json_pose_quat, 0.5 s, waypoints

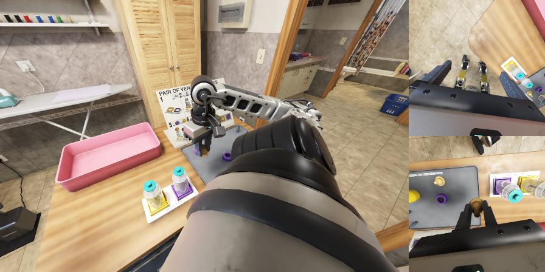R 236 -377 174, 0 0 -100, 36 93 0, 25. L 401 43 305, 0 0 -100, 0 -100 0, 110. Base. Head -63 39. Camera 79 -77 506, 36 -70 -62, -89 -45 0
{"right": {"position": [0.236, -0.377, 0.174], "rotation": [0.002, -0.186, -0.983, 0.000], "gripper": 0.025}, "left": {"position": [0.401, 0.043, 0.305], "rotation": [0.000, 1.000, 0.001, 0.001], "gripper": 0.110}, "base": [0.000, 0.000, 0.000], "head": [-1.099, 0.674]}

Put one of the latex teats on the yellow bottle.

{"right": {"position": [0.277, -0.342, 0.181], "rotation": [0.000, 0.258, -0.966, -0.001], "gripper": 0.014}, "left": {"position": [0.401, 0.043, 0.304]}}
